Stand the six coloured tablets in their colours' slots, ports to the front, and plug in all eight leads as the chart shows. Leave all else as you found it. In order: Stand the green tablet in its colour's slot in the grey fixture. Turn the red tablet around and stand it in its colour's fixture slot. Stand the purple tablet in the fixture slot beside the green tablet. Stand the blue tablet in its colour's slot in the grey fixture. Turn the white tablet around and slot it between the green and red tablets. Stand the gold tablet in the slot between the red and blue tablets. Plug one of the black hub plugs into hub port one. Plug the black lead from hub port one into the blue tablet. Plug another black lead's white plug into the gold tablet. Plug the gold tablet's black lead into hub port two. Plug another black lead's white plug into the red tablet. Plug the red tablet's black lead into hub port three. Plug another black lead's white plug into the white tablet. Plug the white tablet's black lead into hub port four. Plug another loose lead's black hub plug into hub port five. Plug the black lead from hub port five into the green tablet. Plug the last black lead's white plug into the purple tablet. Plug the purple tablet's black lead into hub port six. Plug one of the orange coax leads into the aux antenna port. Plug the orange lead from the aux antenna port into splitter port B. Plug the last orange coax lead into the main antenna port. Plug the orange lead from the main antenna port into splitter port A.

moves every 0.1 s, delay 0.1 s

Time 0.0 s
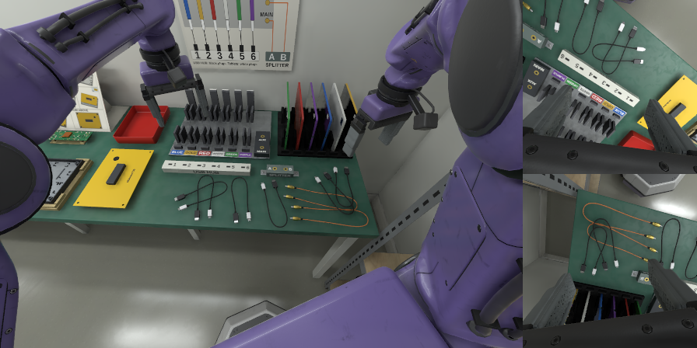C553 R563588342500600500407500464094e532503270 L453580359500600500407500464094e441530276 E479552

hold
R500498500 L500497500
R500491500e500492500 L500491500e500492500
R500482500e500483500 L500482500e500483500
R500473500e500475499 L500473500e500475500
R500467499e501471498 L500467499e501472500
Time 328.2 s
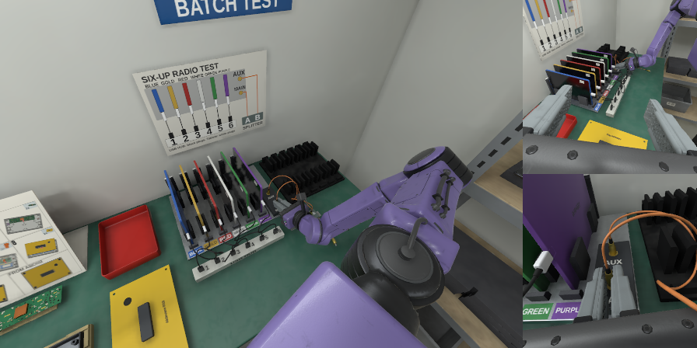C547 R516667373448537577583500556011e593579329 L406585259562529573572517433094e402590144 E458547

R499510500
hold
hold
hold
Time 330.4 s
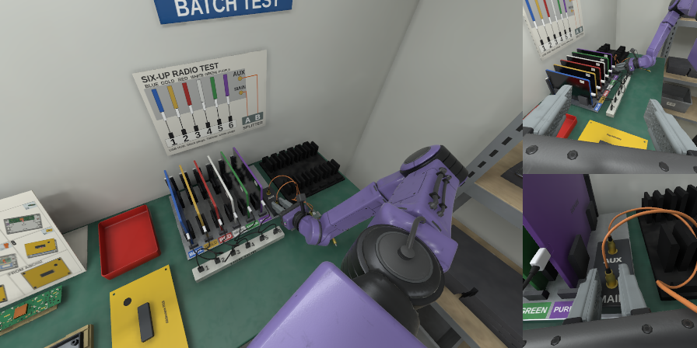C547 R516668373448537577583499556025e592579330 L406585259562529573572517433094e402590144 E458547

hold
hold
R506497491498500500500
R512493482
R519487472498499500500
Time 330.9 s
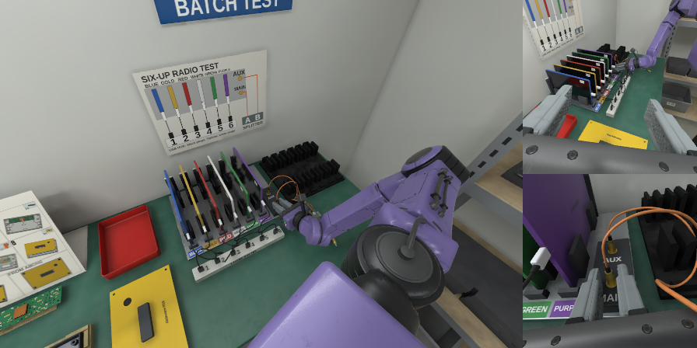C547 R517668372448538577583500556022e593579329 L406585259562529573572517433094e402590143 E458547

R522480467498498500500
R521468470495496502500
R518455477491493503500
R515441485487489504500
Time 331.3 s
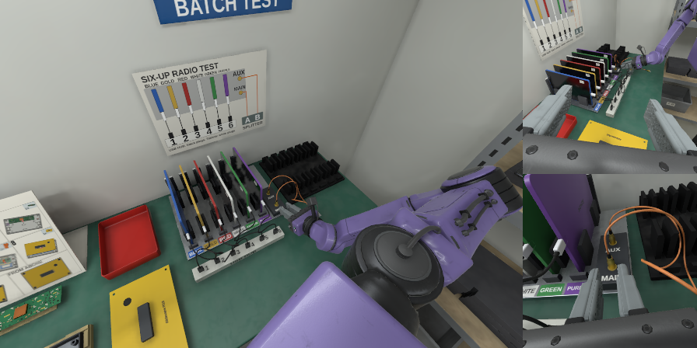C547 R522662363447541574582503557022e605578314 L406585259562529573572517432094e402590144 E458547

R514431490483486504500
R514425491479484503500
R515424490476482500500
R518427489471481496500
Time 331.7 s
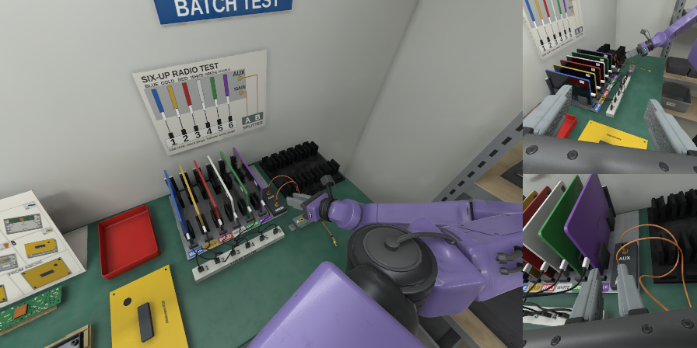C547 R527641360436550558573518566022e614565289 L406585259562529573572517432094e402590144 E458547

R522433488466482491500
R525447486463484485500e491465501
R528463486462487480500e487458523
R528480486462492475500
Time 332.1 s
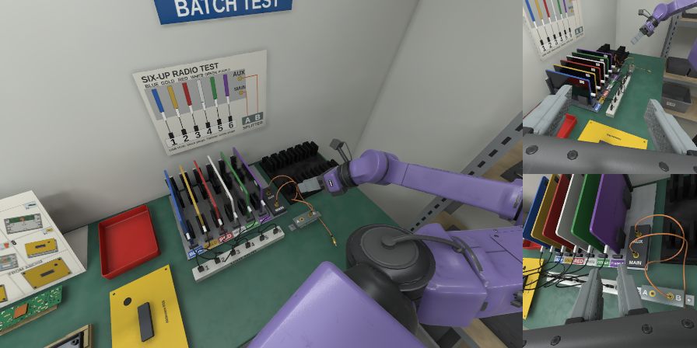C547 R535621355436574520563536569022e612552278 L406585259562529573572517433094e402590144 E458547

R528491487464497471500
R529498488467503467500e476461546
R529500489470507464500e473464545
R529502490473512463500e470467544
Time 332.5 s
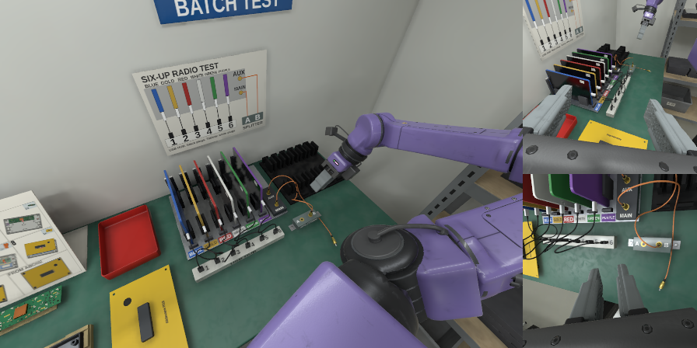C547 R543619351459591492573538558022e608542287 L406585259562529573572517433094e402590144 E458547

R529504490476515462500e470473543
R530517490479518463500e471482543
R530532490482518466500e474493545
R529551491487515474500e482507543
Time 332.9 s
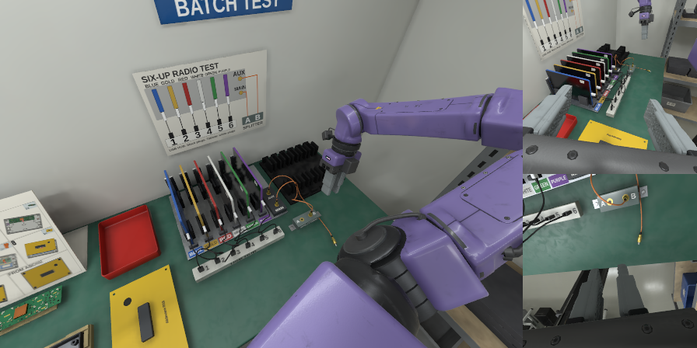C547 R552622348493596472591518537022e600533300 L406585259562529573572517433094e402590144 E458547

R526565492492511482500e490520540
R522574493e497529535
R519578494499503494500e500537533
R516576495e501539529
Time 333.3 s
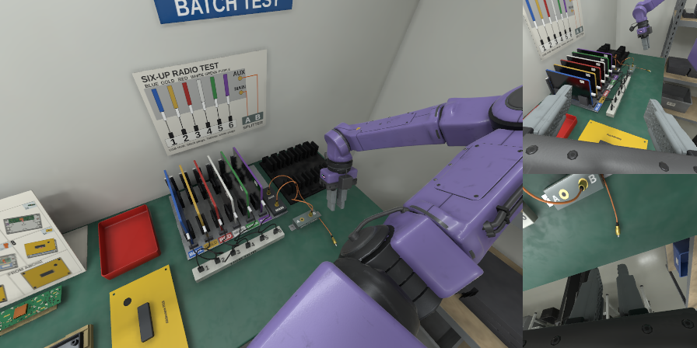C547 R561644346508592462597502525022e595539315 L406585259562529573572517433094e402590144 E458547

R514571496e501540525
R511558497e501535519
R508544497501500500500e501527513
R505527498
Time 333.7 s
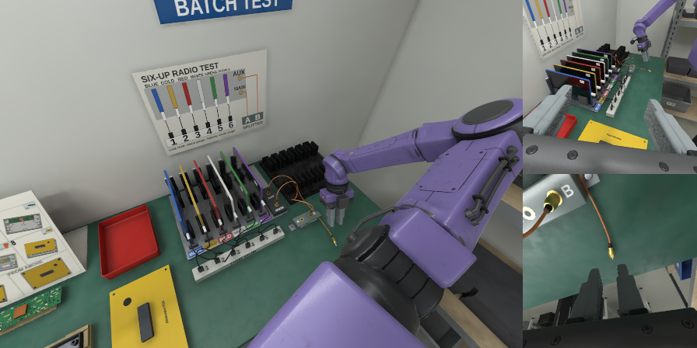C547 R564662345509592462597500524022e595549321 L406585259562529573572517433094e402590143 E458547

hold
hold
hold
hold
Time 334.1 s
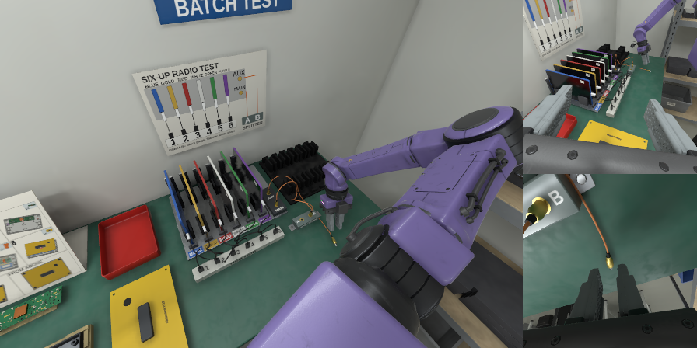C547 R565667344509592462597500524022e595553323 L406585259562529573572517433094e402590144 E458547

hold
R500508497500502500500
R501515493501503500500
R502523490501504500500
R503525488
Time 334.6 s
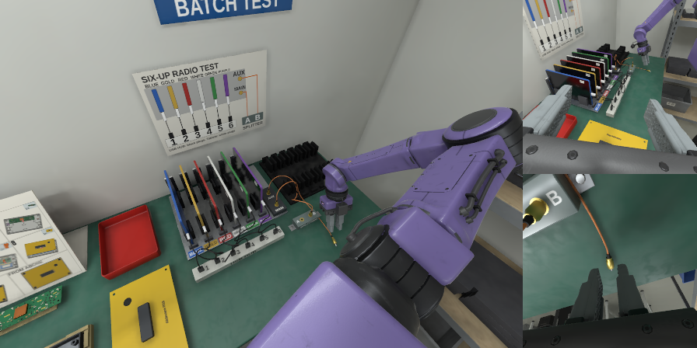C547 R565669344509592462597500523022e596554323 L406585259562529573572517433094e402590144 E458547

R503525488501502500500
R502523489
R501518492
R500512495
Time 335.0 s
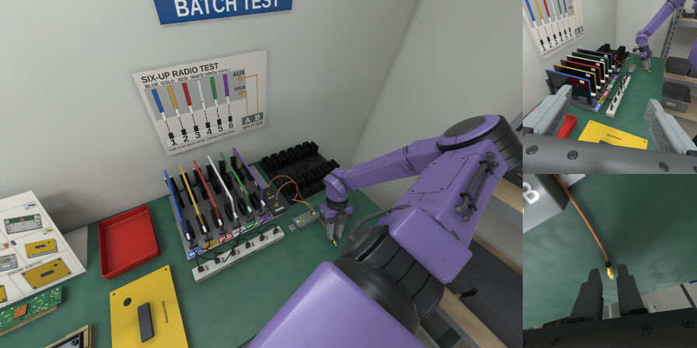C547 R566677340508593463598500520022e596559324 L406585259562529573572517433094e402590144 E458547

R500507497
hold
hold
R500500500500500500478
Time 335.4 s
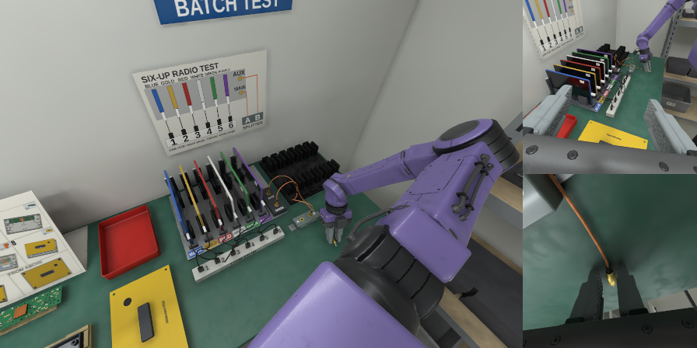C547 R566679339508593463598500520022e596560324 L406585259562529573572517433094e402590144 E458547

hold
hold
R500500500
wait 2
R500493500
R499484500e499486497
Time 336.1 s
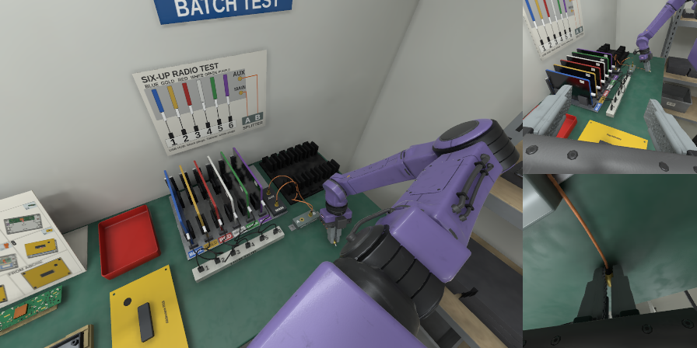C547 R566679339508593463598500520011e596560324 L406585259562529573572517433094e402590144 E458547

R495471498e499475493
R489463496501500502500e499469489
R481463497505498509500e502466482
R474468500510496518500e506467475
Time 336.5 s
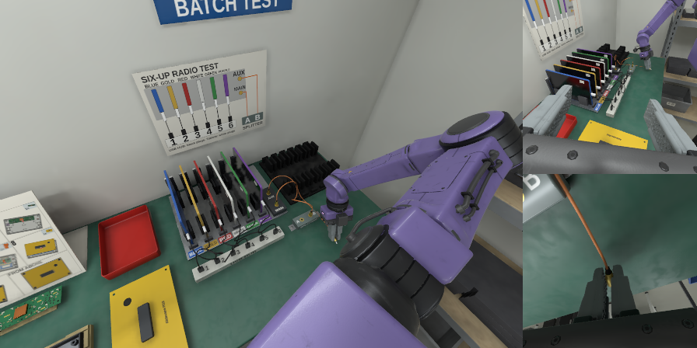C547 R565673338508593464598500520011e596554323 L406585259562529573572517433094e402590143 E458547

R473478503515494525500e511472469
R475485505519494529500e515479464
R477490508523495531500e519488461
R478493510526497530500e522497459
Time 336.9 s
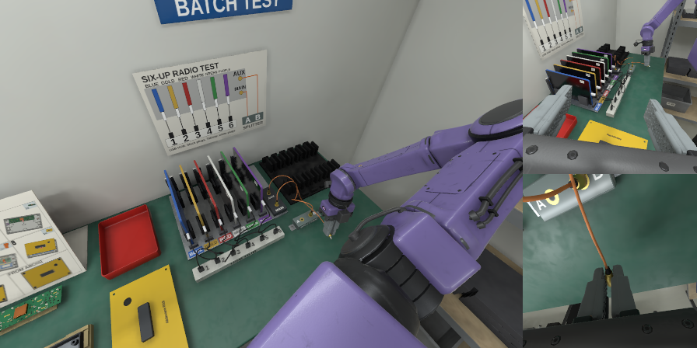C547 R558664339489596476595517527011e598545315 L406585259562529573572517432094e402590144 E458547

R479494513529499529500e526507455
R480494514531502526500e528517452
R482494516534504523500e529527448
R483495516535507520500
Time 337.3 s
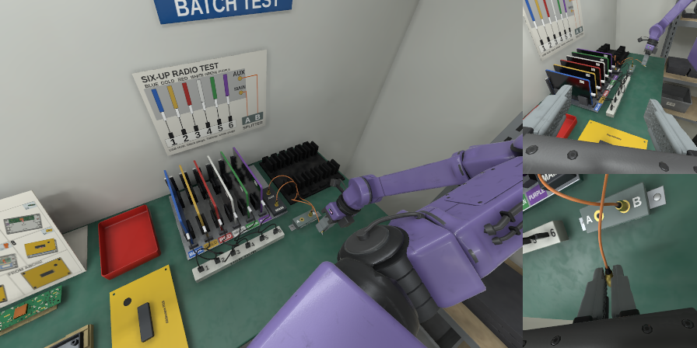C547 R551662342460592502586536537011e605545302 L406585259562529573572517432094e402590144 E458547

R484496517536509516500
R485496517537510512500
R485496517538511506500e513547462
R486496517538512501500e508543478
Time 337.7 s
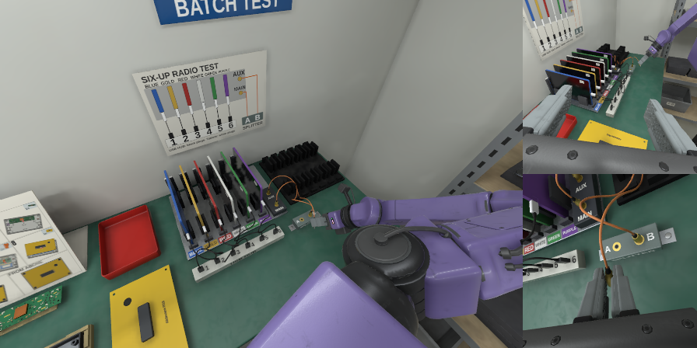C547 R546661348446575537582537544011e613557285 L406585259562529573572517432094e402590144 E458547

R488497516538513497500e504542494
R490498516537513494500e502546500 Le500500500
R491501515534512493500
R492505514529511493500
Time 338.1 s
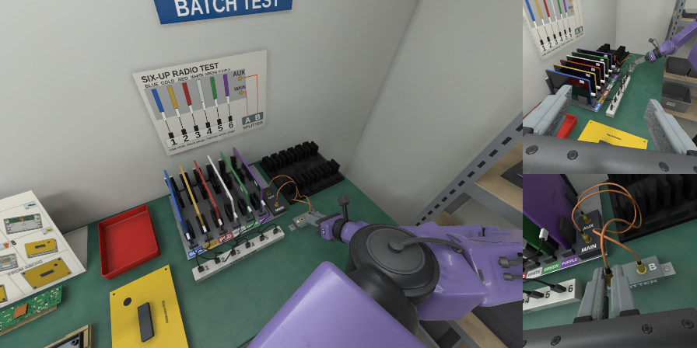C547 R542660353453553570588518545011e615570280 L406585259562529573572517432094e402590144 E458547

R492511512520508494500
R492515510
R494513507505502498500
hold
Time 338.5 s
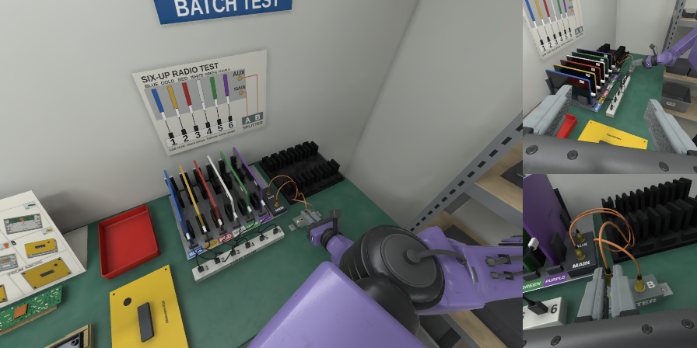C547 R539663357464535586592501538011e614587283 L406585259562529573572517433094e402590144 E458547

hold
hold
hold
hold
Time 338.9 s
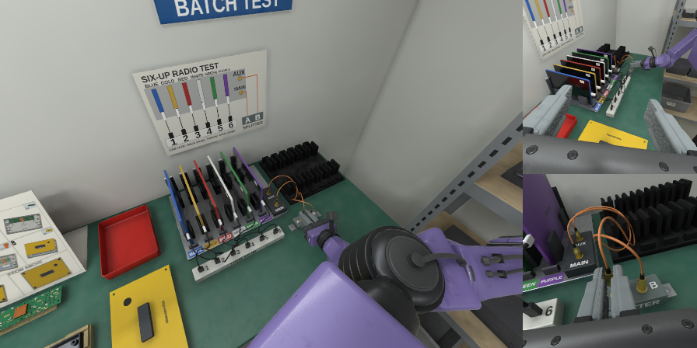C547 R539664358465535587593500538011e613588284 L406585259562529573572517433094e402590144 E458547

hold
R501502500
R501504499
R502506499501499500500
R501506499
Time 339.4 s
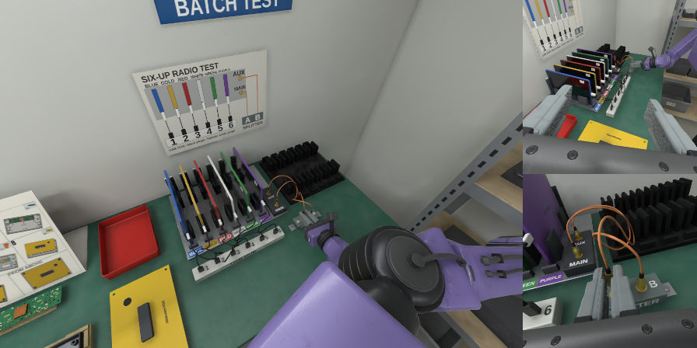C547 R539665358465535587593500538011e613588284 L406585259562529573572517433094e402590144 E458547

R501507499
R501507500
R500507500
R500507500
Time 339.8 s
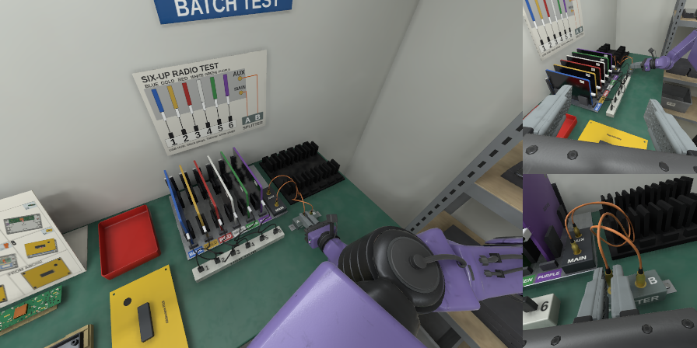C547 R539667358464534587592500539011e613589284 L406585259562529573572517433094e402590144 E458547

R500507500
R501507501
R501507500
R501508500
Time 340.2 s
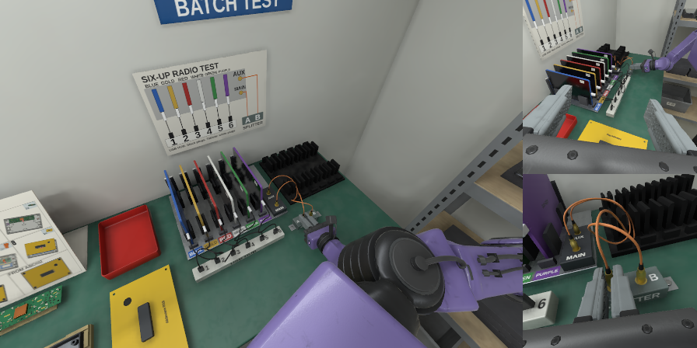C547 R539669358464533587592500539011e613591284 L406585259562529573572517433094e402590144 E458547

R501509500
R501510500
R501511500
R501511500
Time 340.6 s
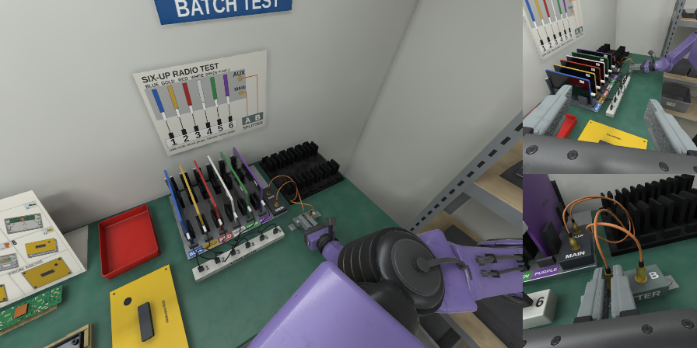C547 R539670358464532587592500539011e612592285 L406585259562529573572517433094e402590144 E458547

hold
R502508500498500499500
hold
R500501501500500500500
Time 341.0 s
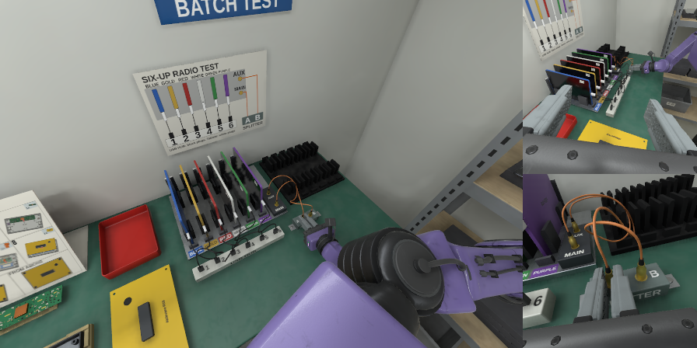C547 R539671358463531588592499539011e612593285 L406585259562529573572517433094e402590144 E458547

R501501500498500499500
hold
hold
hold
